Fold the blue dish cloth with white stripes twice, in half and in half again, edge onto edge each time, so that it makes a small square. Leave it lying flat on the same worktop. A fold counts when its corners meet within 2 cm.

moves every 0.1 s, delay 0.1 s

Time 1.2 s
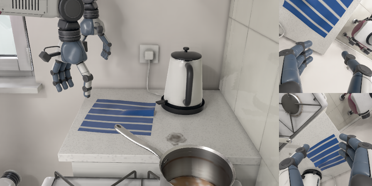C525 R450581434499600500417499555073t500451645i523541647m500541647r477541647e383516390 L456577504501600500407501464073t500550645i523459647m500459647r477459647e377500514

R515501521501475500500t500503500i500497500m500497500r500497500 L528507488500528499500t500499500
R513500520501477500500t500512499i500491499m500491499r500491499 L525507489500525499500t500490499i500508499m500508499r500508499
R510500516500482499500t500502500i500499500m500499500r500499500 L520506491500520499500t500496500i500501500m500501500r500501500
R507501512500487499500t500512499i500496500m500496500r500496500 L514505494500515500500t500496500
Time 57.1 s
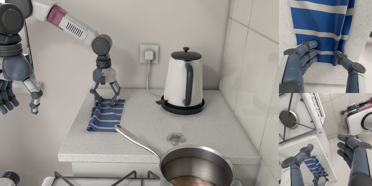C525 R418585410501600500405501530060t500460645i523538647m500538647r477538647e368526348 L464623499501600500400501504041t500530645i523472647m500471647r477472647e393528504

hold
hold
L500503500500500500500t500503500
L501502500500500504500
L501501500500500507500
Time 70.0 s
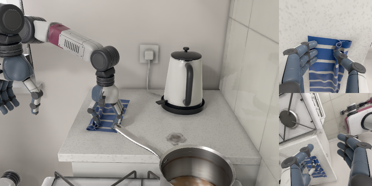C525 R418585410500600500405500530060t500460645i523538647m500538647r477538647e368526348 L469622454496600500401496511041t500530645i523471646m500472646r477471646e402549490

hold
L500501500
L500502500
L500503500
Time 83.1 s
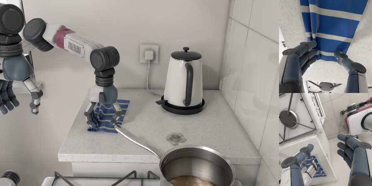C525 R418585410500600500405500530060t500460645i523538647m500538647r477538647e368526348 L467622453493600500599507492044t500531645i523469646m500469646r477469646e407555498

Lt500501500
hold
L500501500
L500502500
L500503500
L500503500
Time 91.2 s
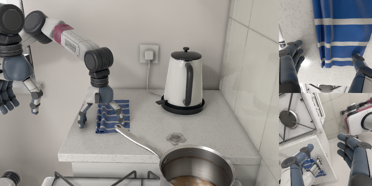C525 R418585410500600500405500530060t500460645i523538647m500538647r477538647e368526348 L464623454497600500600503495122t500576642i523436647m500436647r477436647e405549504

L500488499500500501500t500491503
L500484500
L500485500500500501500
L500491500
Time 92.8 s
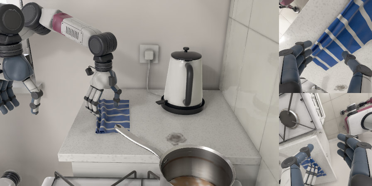C525 R418585410500600500405500530060t500460645i523538647m500538647r477538647e368526348 L467613464498600500569502572073t500550645i523460647m500459647r477459647e403542506

L506499516501460499500t500499500i500501500m500501500r500501500
L506500516501460499500t500495499i500505499m500505499r500504499e498497507
L505499515500463499500t500498500i500501500m500501500r500501500e500497506
L504500511500472500500t500495500
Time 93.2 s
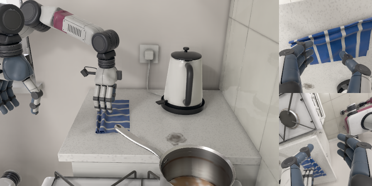C525 R418585410500600500405500530060t500460645i523538647m500538647r477538647e368526348 L470613471499600500519500598064t500544645i523463646m500463646r477462646e402540508

L503499508500481500500t500494500i500502500m500502500r500503500
L501500504500490500500t500486498i500507499m500507499r500508499
Lt500498500i500499500m500499500r500499500
Lt500502500m500497500r500497500
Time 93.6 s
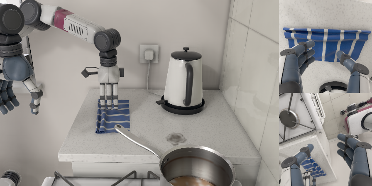C525 R418585410500600500405500530060t500460645i523538647m500538647r477538647e368526348 L471612474500600500494500600055t500538645i523465646m500465646r477465646e401539509

hold
L500500500500499500500t500504500i500497500m500497500r500497500
L501500504500491500500t500511500i500489500m500489500r500489500
L502500509500482500500t500519500i500482500m500482500r500482500
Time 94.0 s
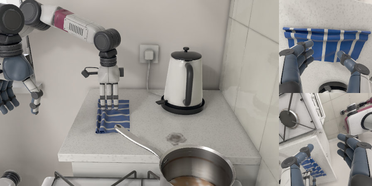C525 R418585410500600500405500530060t500460645i523538647m500538647r477538647e368526348 L471612474500600500492500600061t500540645i523461647m500461647r477461646e401539509

L502500513500474500500t500522500i500479500m500479500r500479500
L502500516500469499500t500518500i500484500m500484500r500484500
L503500518501466499500
L503500518500464500500
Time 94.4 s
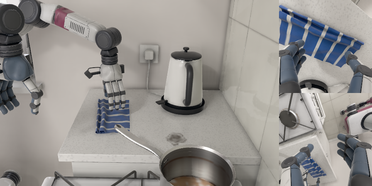C525 R418585410500600500405500530060t500460645i523538647m500538647r477538647e368526348 L472612480500600500454500589104t500561645i523439647m500439647r477439647e400537510

L503500517500464500500
L503501517500465500500t500501500
L503502518500463500500
L503503519500462500500
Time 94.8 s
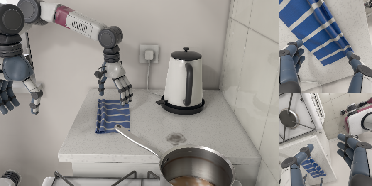C525 R418585410500600500405500530060t500460645i523538647m500538647r477538647e368526348 L473613487500600500415500553109t500564645i523438647m500438647r477438647e400536511

L503504519500463500500
L503505516500468500500
L502506511500477500500
L501508507500487500500
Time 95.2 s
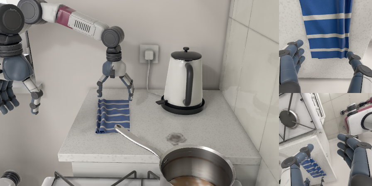C525 R418585410500600500405500530060t500460645i523538647m500538647r477538647e368526348 L475614494500600500400500505109t500565645i523438647m500438647r477438647e399535511

L500510503500494500500
L500512501
L500512500
L500511500
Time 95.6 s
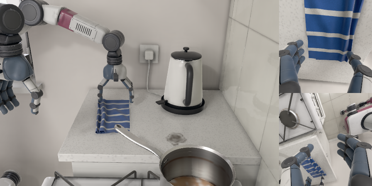C525 R418585410500600500405500530060t500460645i523538647m500538647r477538647e368526348 L475619496500600500400500496109t500565645i523438647m500438647r477438647e400537511

L500508500
L500506500
hold
hold
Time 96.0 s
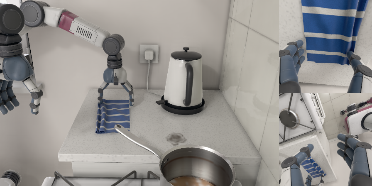C525 R418585410500600500405501530060t500460645i523538647m500538647r477538647e368526348 L475622496500600500400500496109t500565645i523438647m500438647r477438647e401538511

hold
L500500500
L500502500
L500504500
L500504500
L500503500
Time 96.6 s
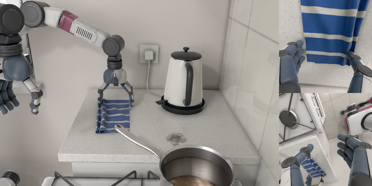C525 R418585410500600500405500530060t500460645i523538647m500538647r477538647e368526348 L475623496500600500400500497109t500565645i523438647m500438647r477438647e401538511

L501503500
L501503500
Lt500499500
hold
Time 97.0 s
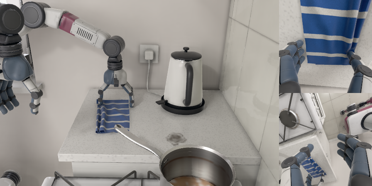C525 R418585410500600500405500530060t500460645i523538647m500538647r477538647e368526348 L475624496500600500400500496110t500565645i523437647m500437647r477438647e402539511

Li500500499
Lt500498500
Lt500495500i500503500m500503500r500504500
Lt500487500i500511500m500511500r500512500
L500502500i500511500
Lt500498501i500501500m500500501r500500501
L500502500t500495501i500500501m500500501r500500501
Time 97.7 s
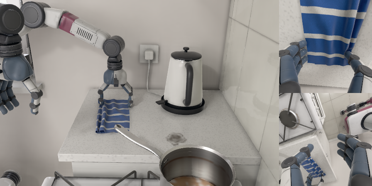C525 R418585410500600500405500530060t500460645i523538647m500538647r477538647e368526348 L475623496500600500400500497095t500558644i523447646m500445647r477446647e401539511

Lt500494501i500501500m500501500r500501500
L501502500t500493501i500503500
Li500503500m500503500r500503500
Lt500493500i500503500m500504500r500503500
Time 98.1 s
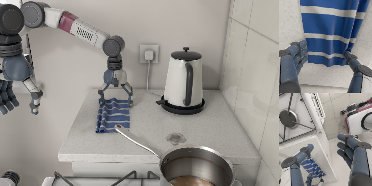C525 R418585410500600500405500530060t500460645i523538647m500538647r477538647e368526348 L475623496500600500400500497093t500556645i523447647m500445647r477446647e401539511

Lr500503500
L500502500i500502500r500503500
Lt500495500i500503500m500503500r500504500
Lt500495500m500504500
Lt500495500i500503500r500504500
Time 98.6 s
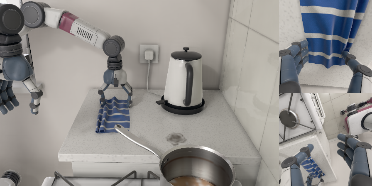C525 R418585410500600500405501530060t500460645i523538647m500538647r477538647e368526348 L475623496500600500400500497085t500551645i523450647m500448647r477450647e401539511

Lt500495500i500503500m500504500
Lt500497500
Lm500502500
Lt500499500r500502500
hold
L500500500
L500498500
L501495500
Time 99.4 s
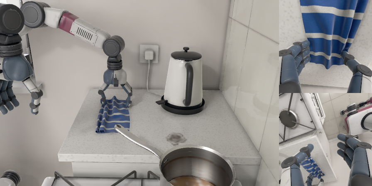C525 R418585410500600500405500530060t500460645i523538647m500538647r477538647e368526348 L475623496500600500400500497079t500548645i523453647m500452647r477453647e401539511

L501490500
L501486500t500501500
L503484500
L505485500t500504500i500496500m500497500r500496500
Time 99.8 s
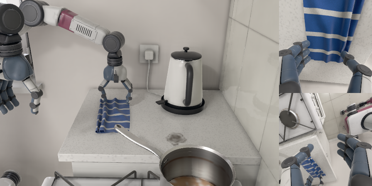C525 R418584410501600500405501530060t500460645i523538647m500538647r477538647e368526348 L475618496500600500400500497078t500548645i523453647m500452647r477453647e401537511

R500500500 L500501500
Lm500498500
hold
hold
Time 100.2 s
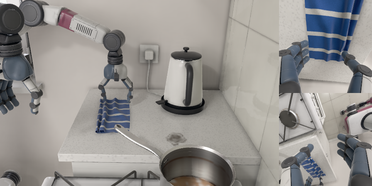C525 R418584410500600500405500530060t500460645i523538647m500538647r477538647e368526348 L475618496500600500400500497084t500551645i523450647m500450647r477450647e401537511

hold
L492500502500500498500t500497500i500501500m500501500r500501500
L484501504500500497500t500488500i500510500m500510500r500510500
L478499505500500496500t500487500i500512500m500512500r500512500
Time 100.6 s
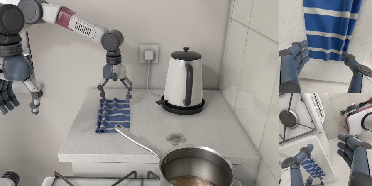C525 R418585410500600500405500530060t500460645i523538647m500538647r477538647e368526348 L475618496501600500400501497084t500551645i523450647m500450647r477450647e399535511

L477500505500500495500t500491500i500512500m500511500r500512500
L478501504500500495500t500495500i500512500m500512500r500512500
L480500504500500496500t500494500i500512500m500512500r500512500
L487500503t500489500i500510500m500511500r500510500
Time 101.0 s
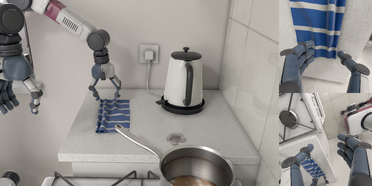C525 R418584410500600500405500530060t500460645i523538647m500538647r477538647e368526348 L464618498509600500400509497057t500540645i523466647m500465647r477466647e391524513

L493502501t500489500i500506500m500505500r500505500
L498507500501500500500t500497499m500502499
L500510500t500489497i500508498m500508498r500508498
L500510500t500497500i500502500m500502500r500502500
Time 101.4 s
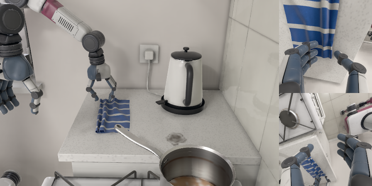C525 R418584410500600500405500530060t500460645i523538647m500538647r477538647e368526348 L462620499511599500401511497040t500531645i523473647m500473646r477472647e388521514

L500508500t500490498i500505499m500505499r500505499
L500505500t500501502i500497501m500497501r500498501
L500504500t500502501
Lm500497501
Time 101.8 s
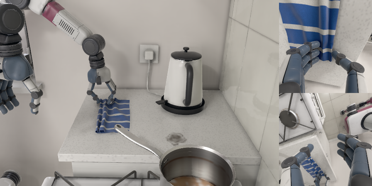C525 R418584410500600500405500530060t500460645i523538647m500538647r477538647e368526348 L462623499511599501401511497031t500525644i523476646m500476646r477476646e390522513

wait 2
Lt500496501i500506500m500505500r500505500
L499502500
Li500506500m500505500r500506500
L499502500t500495500i500506500m500505500r500506500
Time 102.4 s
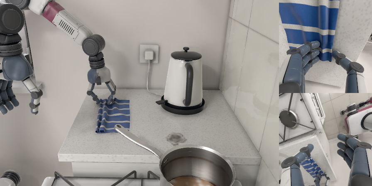C525 R418584410501600500405501530060t500460645i523538647m500538647r477538647e368526348 L461623499510599501401510497029t500524645i523478647m500477647r477478647e390522513

Lt500495500i500506500m500505500r500506500
L499502500t500495500i500506500m500505500r500506500
Lt500495500i500506500m500505500r500506500
L499501500t500495500i500506500m500505500r500506500
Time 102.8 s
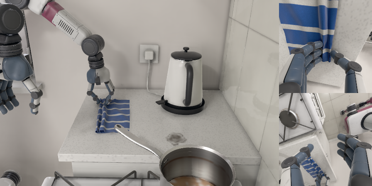C525 R418584410500600500405500530060t500460645i523538647m500538647r477538647e368526348 L461623499510599501401510497020t500520645i523485647m500483647r477485647e389522513

L499501500t500495500i500506500m500506500r500506500
L499501500t500495500i500506500m500506500r500506500
L499501501t500495500i500506500m500506500r500506500
L499500501t500495500i500507500m500506500r500506500
